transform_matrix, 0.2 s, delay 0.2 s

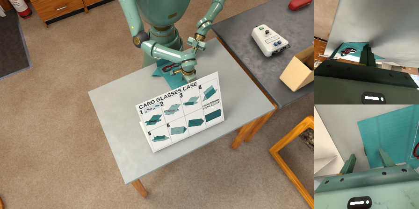R 545 -121 37, -1 -1 -100, -100 0 1, 68. L 386 3 17, 34 -59 -73, 86 50 0, 0. Base. Camera 1178 -553 1201, -45 17 -88, 45 89 -6
right matrix: -0.003 -1.000 -0.007 0.545 -1.000 0.003 -0.005 -0.121 0.005 0.007 -1.000 0.037; gripper: 0.068
left matrix: -0.368 0.863 0.345 0.386 0.634 0.504 -0.587 0.003 -0.680 0.002 -0.733 0.017; gripper: 0.000
base: 0.000 0.000 0.000

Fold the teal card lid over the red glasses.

right matrix: -0.002 -1.000 -0.003 0.545 -1.000 0.002 -0.002 -0.122 0.002 0.003 -1.000 0.037; gripper: 0.056
left matrix: -0.371 0.866 0.335 0.386 0.644 0.500 -0.579 0.003 -0.669 0.001 -0.743 0.010
